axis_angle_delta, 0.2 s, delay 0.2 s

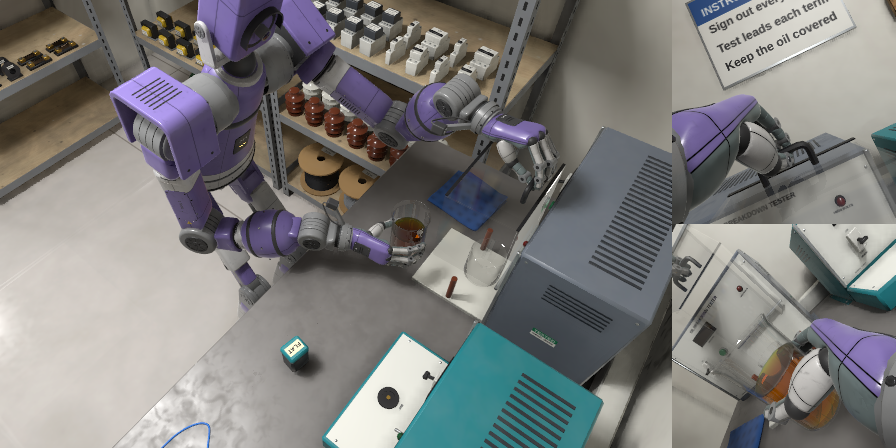R 498 75 928, 39 91 -14, 92 -40 0, 70, tips 14 5 124, 20 90 125, 3 91 125, -13 92 121. L 696 127 1193, 71 -23 -67, -69 0 -73, 0, tips 16 -41 123, 22 -53 123, 5 -48 122, -12 -50 120. Camera 781 -561 1845, -38 48 -79, 79 62 0

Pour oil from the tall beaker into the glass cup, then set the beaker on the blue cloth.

right position: 0.3 9.1 -1.2; rotation: 0.16 0.60 0.78 6.1; gripper: 5.6; thumb: 0.2 3.3 -0.5; index: 0.1 -1.9 -0.1; middle: 0.1 -1.1 -0.1; ring: 0.1 -0.7 0.0
left position: -0.2 0.0 0.2; rotation: 0.01 -0.75 -0.66 0.1; thumb: 0.1 -1.4 -0.5; index: -0.1 0.8 -0.4; middle: 0.0 0.5 -0.3; ring: 0.0 0.0 0.0
